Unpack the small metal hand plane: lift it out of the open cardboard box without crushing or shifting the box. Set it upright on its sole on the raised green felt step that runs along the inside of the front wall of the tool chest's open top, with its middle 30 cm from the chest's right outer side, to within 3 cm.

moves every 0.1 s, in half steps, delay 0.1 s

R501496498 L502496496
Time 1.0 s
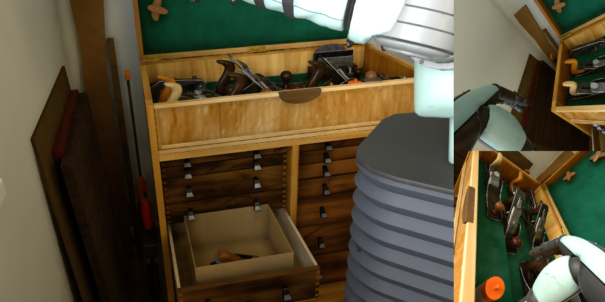C526 R598579578500600500417500556081t513490603i518589604m503589605e687527542 L492535516500600500583500444081t513510603i518411604m503410605e493510432

Re499512502
Re503536499
Re500554500
Re496558498
R491500487e495542502
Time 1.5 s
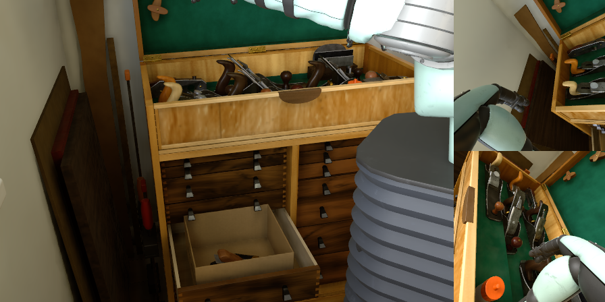C526 R598579579500600500417500556081t513490603i518589604m503589605e687537541 L493535516500600500583500444081t513510603i518411604m503410605e493510432

R474506472e484514515
R454512453e475490528
R437518438e459480543 Le501500503
R428520429e441472553 L499498497e501502503
R425522426e426470560 Le501504503
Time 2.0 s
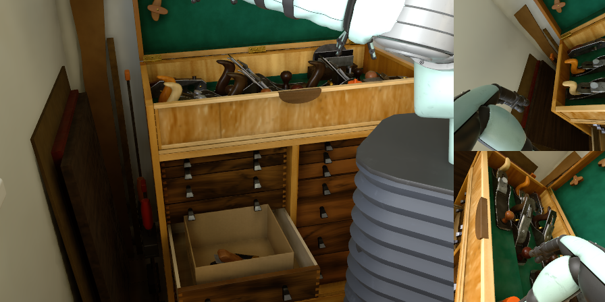C526 R584584566501600500417501556081t513490603i518589604m503589605e677535551 L492535516500600500583500444081t513510603i518411604m503410605e493510432

R428524425e417506556
R428522428e413560547
R425522426e403602535
R422526427
R420528428
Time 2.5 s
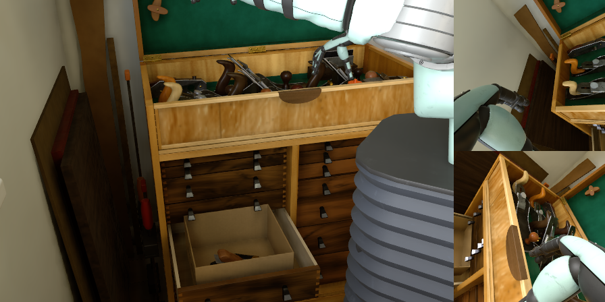C526 R564592547501600500417500556081t513490603i518589604m503589605e652551562 L492535517500600500583500444081t513510603i518411604m503410605e493510433

R420534432
R421542437
R423548443
R424554450498508504500
R426562460497522507500
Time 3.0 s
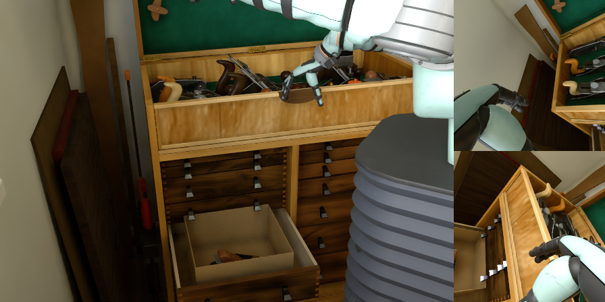C526 R541605531500600500419500558081t513490603i518589604m503590605e624574555 L492535516500600500583500444081t513510603i518411604m503410605e493510433

R429568468496532509500
R431574473496534509500
R434578481496534509500
R436582489496534509500e450528447
R439584493495534511500e450518451
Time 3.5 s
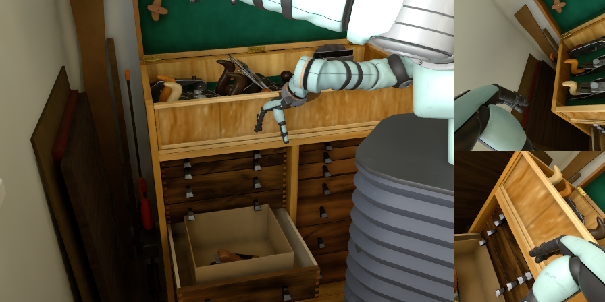C526 R522626524493600497440498580081t513490603i518589604m503590605e607588538 L492535516500600500583500444081t513510603i518411604m503410605e494510433

R441586498495532511500e448514451
R444588502496532509500e443510448
R442588501496532509500e434502444
R445584500496532509500e427490445
R448580502496530509500e421478439
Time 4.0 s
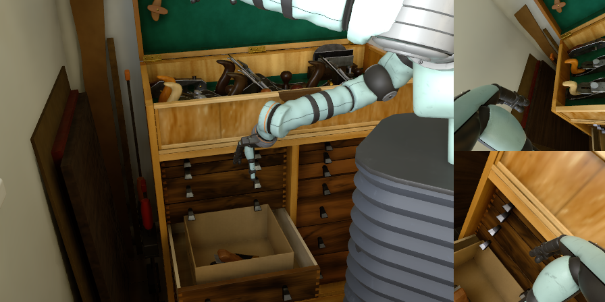C526 R504650523485599496466498594081t513490603i518589604m503590605e589589523 L492535516500600500583500444081t513510603i518411604m503410605e493510433

R458566504496526509500
R472548502495520506500
R486530502496512503500
hold
hold
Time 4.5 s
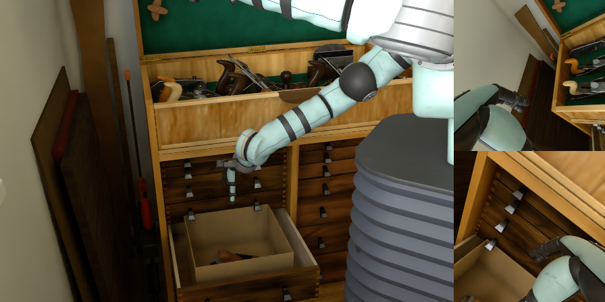C526 R496662523480598496480500598081t513490603i518589604m503590605e575583510 L492535516500600500583500444081t513510603i518411604m503410605e493510433

hold
hold
hold
hold
R504494500
R507494499
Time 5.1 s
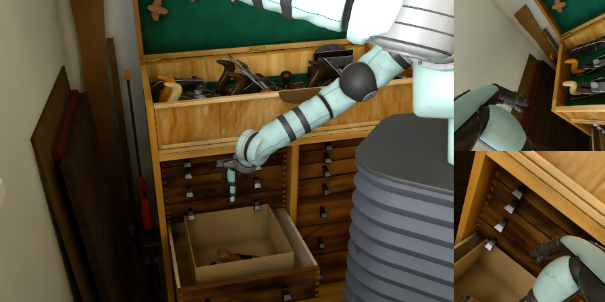C526 R496662523480598496480500598081t513490603i518589604m503590605e576584510 L492535516500600500583500444081t513510603i518411604m503410605e493510433

hold
hold
R502494501
hold
R503502499e495502497 L501504498
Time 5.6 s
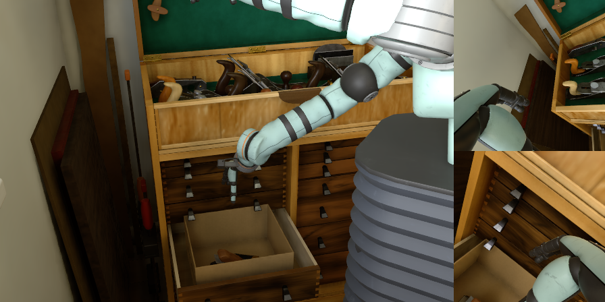C526 R497661523480598496480500598081t513490603i518589604m503590605e576584511 L492535516500600500583500444081t513510603i518411604m503410605e493510433

R504516497e496516500 L501514498e496508500
R504528497e498536508 L500528500e491514500
R503538499e500552513 L499538502e488526501
R502546501e498556513 L499546502499500497500e486534502
R503552499500500500500e496556509 L500550500e485536504
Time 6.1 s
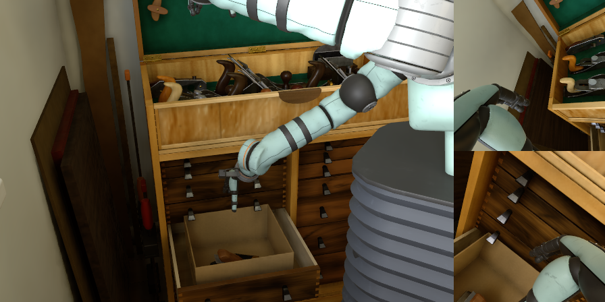C526 R497671523480598496481500598081t513490603i518589604m503590605e576594513 L492545517501600499583499444081t513510603i518411604m503410605e491515432

R503544499e498556513 L503544499e485536504
R503536499500500500500e501558516 L504538497e487534505
R503536499e501558516 L504536497e487534505
R503536499e501558516 L503536499e486536506
R503536499e501558516 L500536500e488536507
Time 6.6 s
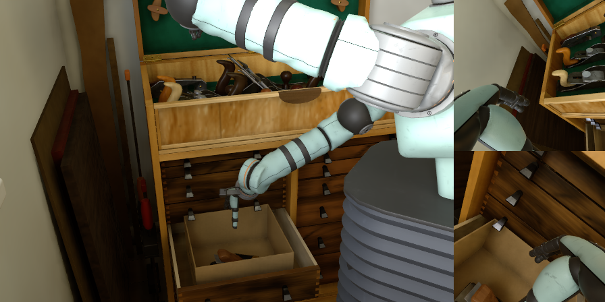C526 R497684523481598496481501598081t513490603i518589604m503590605e578611517 L491558517501600500583499444081t513510603i518411604m503410605e487524433

R501534498500500500500e501558516 L501534498e488534507
R503536499e501560516 L503534499e488534507
R503536499e502562514 L503536499e488536507
R501538498e501562512 L503538499e486536506
R500538500e498562513 L504538497e488536507
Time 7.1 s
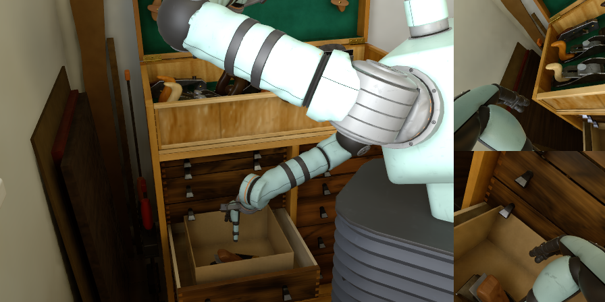C526 R498695523481598495481501598081t513490603i518589604m503590605e579628522 L491569517501600500583499444081t513510603i518411604m503410605e483533434

R500536500e500562513 L504534497e488534507
R500532500e500562513 L504532497e488532506
R500532500e500562513 L504532497e490528506
R500526500e501564512 L504524497e493524505
R499514502501500503500e501560512 L504512495501500503500e496520505
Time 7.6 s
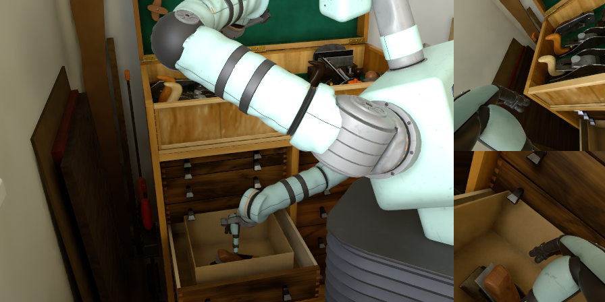C526 R497705523481598495481501598081t513490603i518589604m503590605e580646525 L492579516501600500583499444081t513510603i518411604m503410605e480540435

R499502502e498534508 L506500496e502504501
R497494501 L506494496e504494500
R501494498502500501500
hold
hold
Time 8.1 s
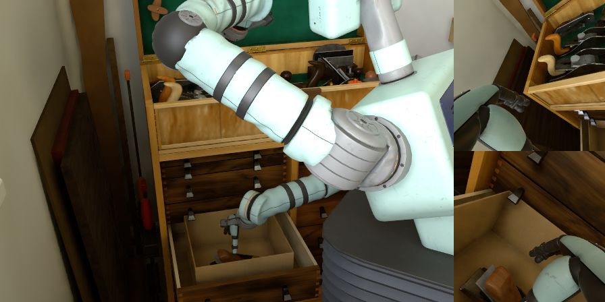C526 R497705523480598496481500598081t513490603i518589604m503590605e580650526 L493578516500600500583500444081t513510603i518411604m503410605e481539434

R500504500m500499500 L497502501
R504518502t500505501i500495501m500495500
R505536503
R507552503i500495501m500495500
R507558503t500506501i500497501m500499500 L503498499
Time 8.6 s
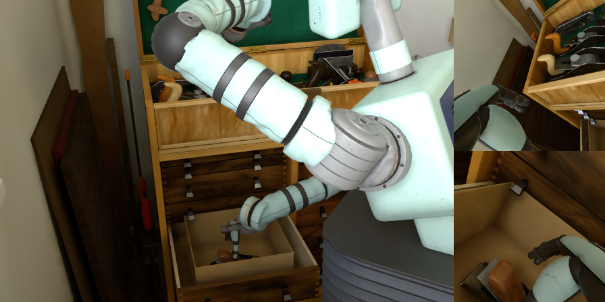C526 R497713524480598496481500598077t513494604i518584605m503585605e579650526 L492579516500600500583500444081t513510603i518411604m503410605e481539434

R505552503t500517502i500490502m500495501
R503544499t500504501i500498500m500498500e478492494
R503530499t500512501i500493501m500495500
R502520501t500495499i500505499m500500499
Rt500493499i500504499m500501500
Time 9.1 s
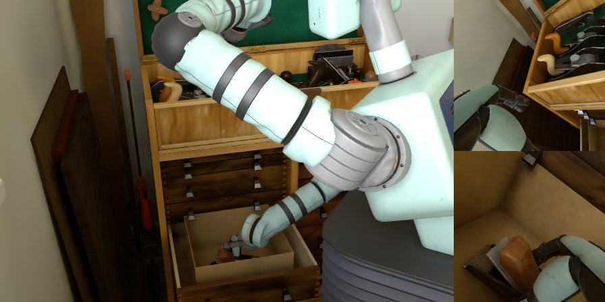C526 R498724524480598496481500598060t513506606i518577607m504580605e576649523 L492579516500600500583500444081t513510603i518411604m503410605e481539434

R503500499
R503498499
Rt500498499
hold
hold
R501496498
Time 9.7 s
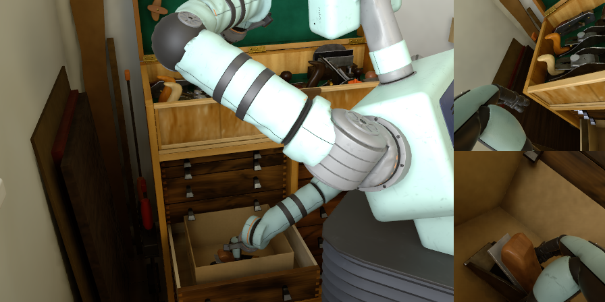C526 R498725524480598496481500598072t513497604i518582606m504582605e576649523 L492579516500600500583500444081t513510603i518411604m503410605e481539434

R499498497
hold
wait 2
R500496500t500506500i500495500m500495500
R499496502t500512500i500490500m500489500
R499496502t500513500i500489500m500488500
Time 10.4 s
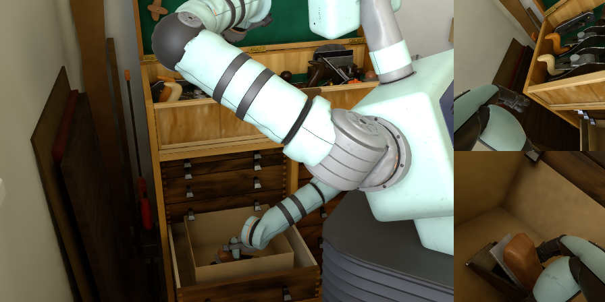C526 R497725524480598496481500598067t513500604i518579606m504579605e575648523 L492579516500600500583500444081t513510603i518411604m503410605e481539434

Rt500512500i500490500m500488500
Rt500512500i500489500m500488500
Rt500511500i500489500m500494500
Rt500506499i500497499m500497499
Rt502523495i499487497m500492497
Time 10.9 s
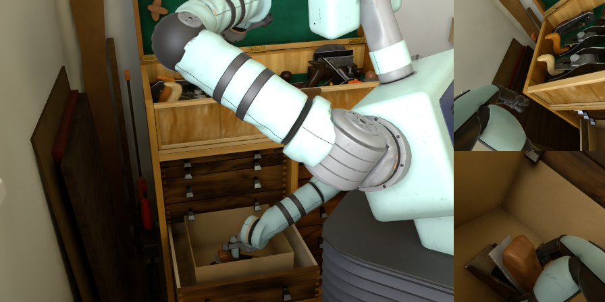C526 R497725524480598496481500598043t513513604i518568605m503568605e575648523 L492579516500600500583500444081t513510603i518411604m503410605e481539434

Rt503538487i499477494m500487496
Rt504540484i499473493m500485495
Rt504541483i500471492m500482495
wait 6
R502484501
R502472501
R500460500
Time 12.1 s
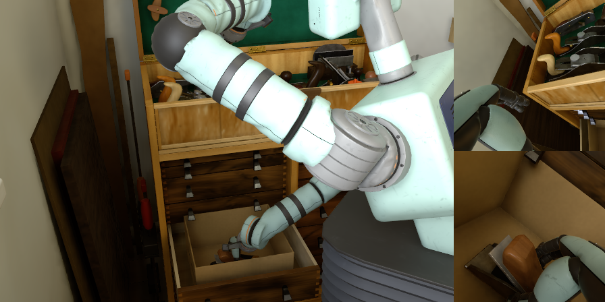C526 R497724525480598496481500598041t512513604i519567605m503568605e576649524 L492579516500600500583500444081t513510603i518411604m503410605e481540434

R501450498
R503454499
R503466499
R500478500
hold
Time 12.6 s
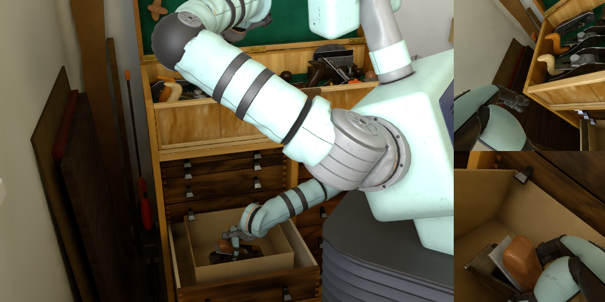C526 R497714524480598496481500598041t512513604i519567605m503568605e579650526 L492579516500600500583500444081t513510603i518411604m503410605e481539434

hold
R503494499t506541483m501482495
R503492499
R500480500e503492484 L504484497e505488498
R497464501501500503500e509480458 L504466495502500501500e515464492
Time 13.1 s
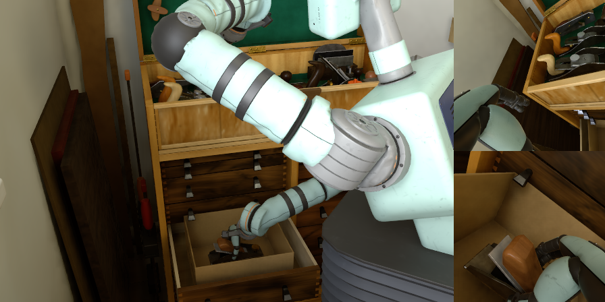C526 R497713525480598496481500598041t513513604i520567605m504568605e580650525 L492578516500600500583500444081t513510603i518411604m503410605e482538434

R500448500e509460444 L508450493e520446490
R503440499502500501500e507448444 L508444493501500503500e522442491
R503438499e503444448 L505442498e521446493
R503446499e499442457 L500450500e518452495
R501454498e494438466 L500456500e515458496
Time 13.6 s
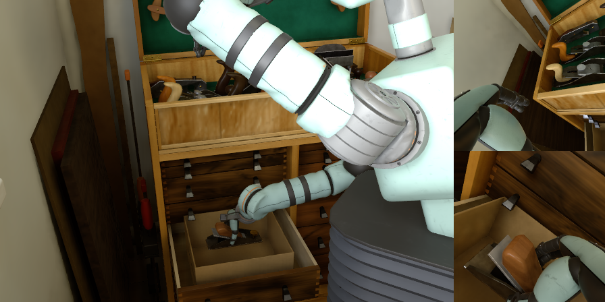C526 R496699525479598497481499598041t513513604i520567605m505568605e583637511 L493563515499600500583501444081t513510603i518411604m503410605e488521431

R501458498e491438473 L501462498e512462497
R504458497e491438478 L501462498e512462497
R504456497e491438478 L503460499e512462497
R504456497e488436479 L503460499e512464499
R505458498e485434480 L500462500e512466499
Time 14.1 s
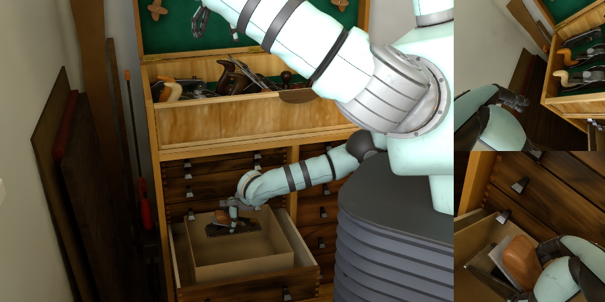C526 R496689525479598497481499598041t513513604i520567605m505568605e581620504 L493553516499600500583501444081t513510603i518411604m503410605e493509430

R505460498e482430482 L500468500500500500500e511468501
R505470498t506542483i497472492e469420485 L500476500499500497500e508474502
R504486495498500499500e469442490 L499490502e503490504
Re482478496 L497500501
hold
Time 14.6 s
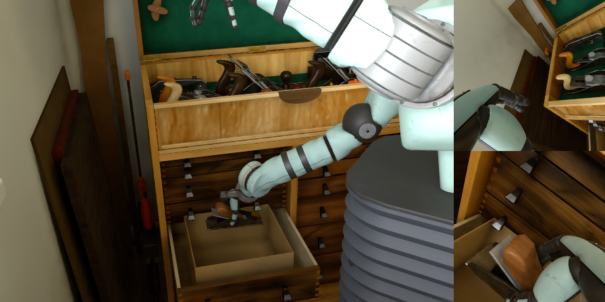C526 R498685524480598496481500598041t515513605i517567605m504567605e576605500 L492549516500600500583500444081t513510603i518411604m503410605e494504430

hold
hold
R506470501 L506492496
R511446501e536530504
R516426503e548532515
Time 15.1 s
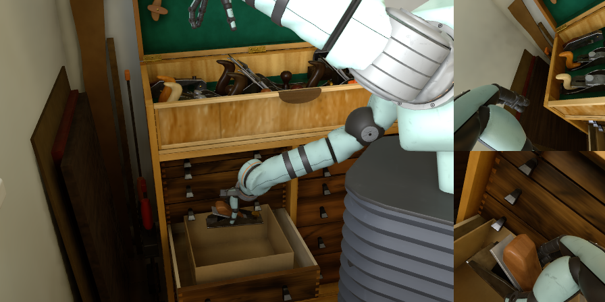C526 R498680525480598496481500598041t516513605i517567605m504567605e581609500 L492549516500600500583500444081t513510603i518411604m503410605e494503430

R523410502t502542482e551530523
R531400504e550524529
R538398505501498498500e547518536
R542396505501496498500e540512542
R544396506500496500500e533506543
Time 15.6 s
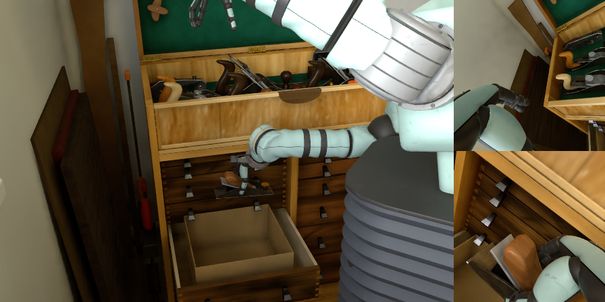C526 R507655526480598496479500598041t515513605i516567605m504567605e596616508 L492549516500600500583500444081t513510603i518411604m503410605e494504430

R543396508t501542483e524498543
R544398506501498498500e516494541
R542398505501496498500e508494533
R542396505e502498510
R541396507
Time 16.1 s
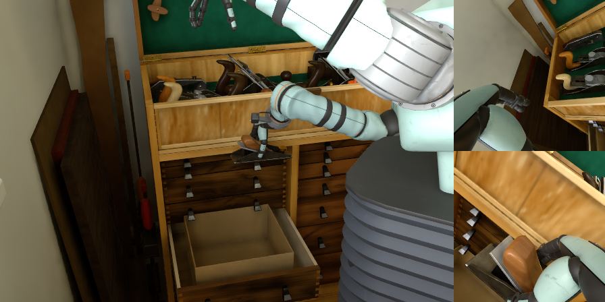C526 R518629528479598495477500597041t513513604i516567605m504567606e602616516 L492549516500600500583500444081t513510603i518411604m503410605e494504430

R543396508501498498500
R544398510
R546400516501498498500e466496461
R549404524e461490479
R550408535501498498500e452486479
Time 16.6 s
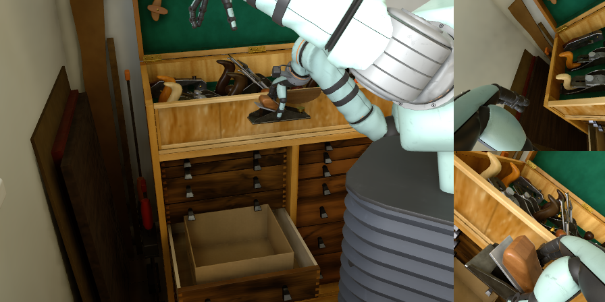C526 R531603532480598495475500597041t512513604i517567605m504567606e596615506 L492549516500600500583500444081t513510603i518411604m503410605e494503430

R550418553e441482467
R549432564e435476469
R548448575e446476496
R548460583e459478525
R550470589e474480545
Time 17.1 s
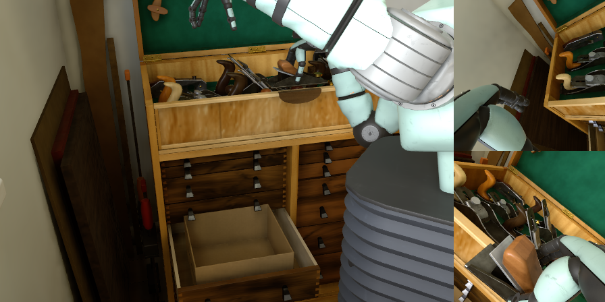C526 R544588551480598494474501596041t512513604i516567605m504567606e581609503 L492549516500600500583500444081t513510603i518411604m503410605e494504430

R554474591e482482556
R555478589e492484563
R558482586e502488565
R562486583e512492568
R563492582e527496569
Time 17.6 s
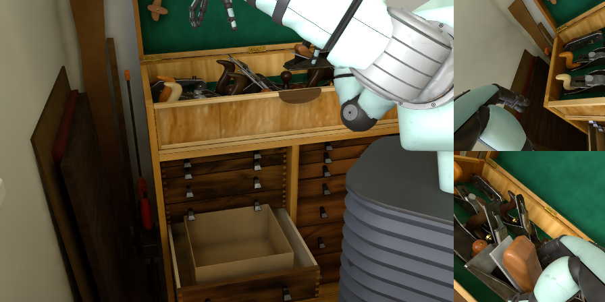C526 R559586576480598494474501596041t512513604i516567605m504567606e579604518 L492549516500600500583500444081t513510603i518411604m503410605e494504429

R562506579e560508569
R558522573502500501500e597524565
R546546551e621540539
R529566527e620544505
R513572511e599538484
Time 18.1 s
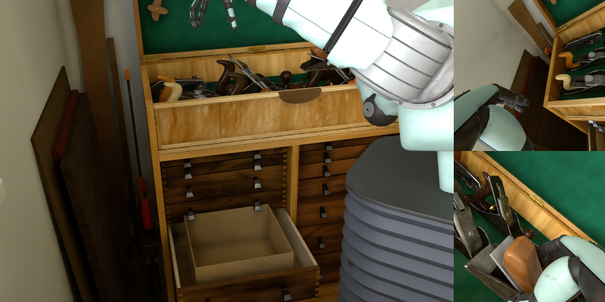C526 R572597593481598494474500596041t511513604i516567605m504567606e604611530 L492549517500600500583500444081t513510603i518411604m503410605e494504429

R503566499
R500558496
R500550496
R502540496
R502530496
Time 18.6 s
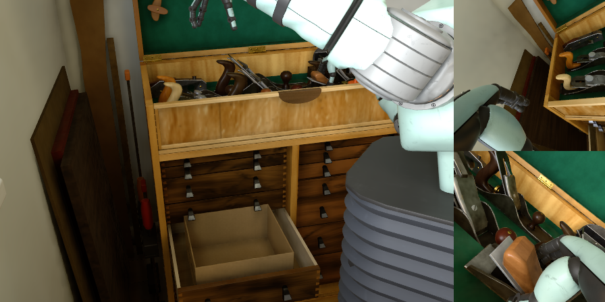C526 R572614593480598495474500596041t511513604i516567605m504567606e618616523 L492549517500600500583500444081t513510603i518411604m503410605e494504429

R500520496
R500512496
hold
hold
hold
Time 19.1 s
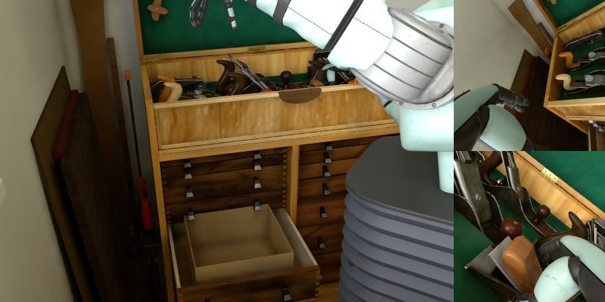C526 R572618593480598495474500596042t512513604i517567605m503568605e620617521 L492549516500600500583500444081t513510603i518411604m503410605e494504430

R501496498t504533490i501478495m499487496
Rt501512498i500493499m500495499
Rt500499500i500501500m500501500
Rt500499500i499501500m501501500
Rt500499500i500502500m500502500 L502496496
R500494496t500499500i500502500m500502500
R500492496t500495499i500506500m500505500
R501488498t501489499i500510500m500510500
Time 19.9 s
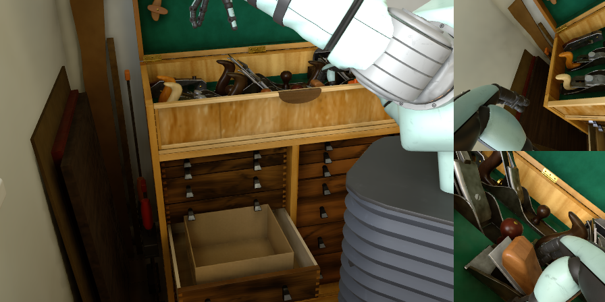C526 R572618592480598495474500596048t511510604i517570605m504571606e620617521 L492549516500600500583500444081t513510603i518411604m503410605e494504430

R501476498t501486500i501514500m500514500
R501462498t501489500i501510500m500512499
R499446497m500505499
R500432496i501500500m499500500
R502420492i500498500
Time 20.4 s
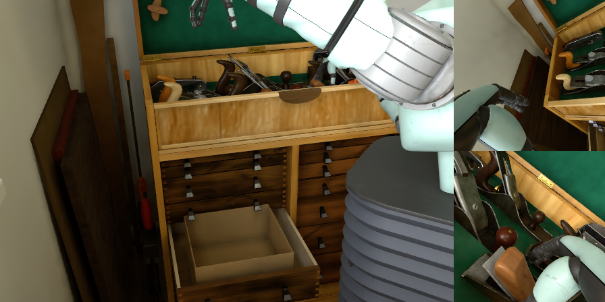C526 R572609592480598495474500596077t512495604i517585605m504585605e613615526 L492549516500600500583500444081t513510603i518411604m503410605e494504430

R504414487
R504418482t500500501m500499500
R503424479
R502438483e383450494
R501456485e384444482
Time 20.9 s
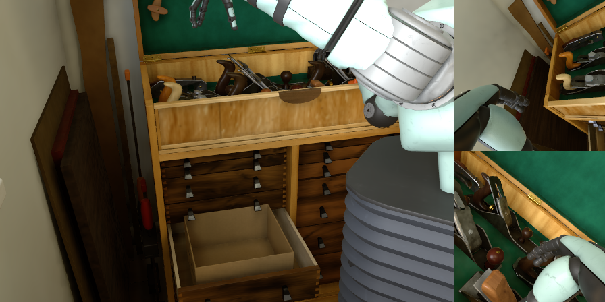C526 R573589589479598495474499596076t512494605i517583605m503583605e587605529 L492549516500600500583500444081t513510603i518411604m503410605e494504430

R501476489t500501500e430462484
R501490494
hold
hold
hold
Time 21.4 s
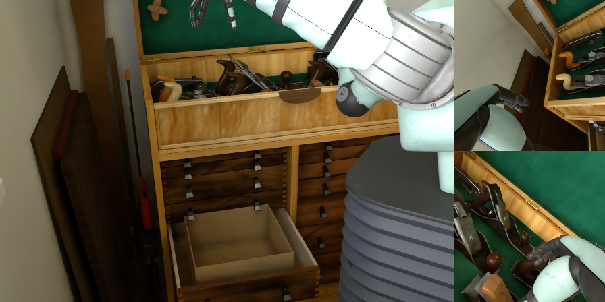C526 R573585588480598495474500596074t513496605i517583605m503583605e578600526 L492549516500600500583500444081t513510603i518411604m503410605e494503430

hold
R500496496
hold
hold
hold
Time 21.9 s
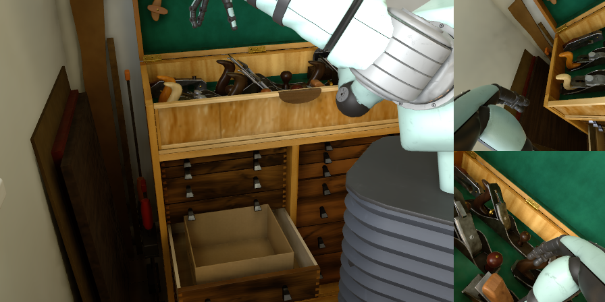C526 R573585587480598495474500596075t513496605i517583605m503583605e578600526 L492549516500600500583500444081t513510603i518411604m503410605e494503430

hold
hold
hold
hold
hold
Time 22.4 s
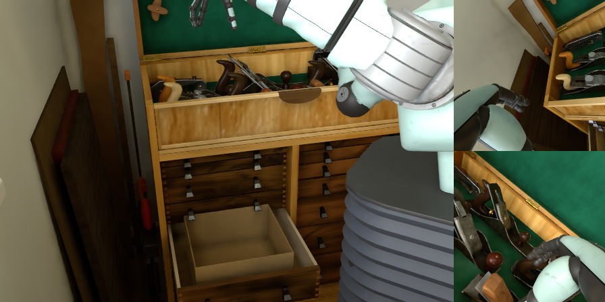C526 R573585587480598495474500596075t513496605i517583605m503583605e578600526 L492549516500600500583500444081t513510603i518411604m503410605e494503430

hold
hold
hold
hold
hold
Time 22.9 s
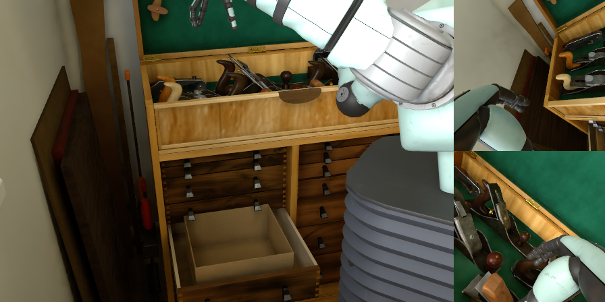C526 R573585587480598495474500596075t513496605i517583605m503583605e578600526 L492549516500600500583500444081t513510603i518411604m503410605e494503430

done
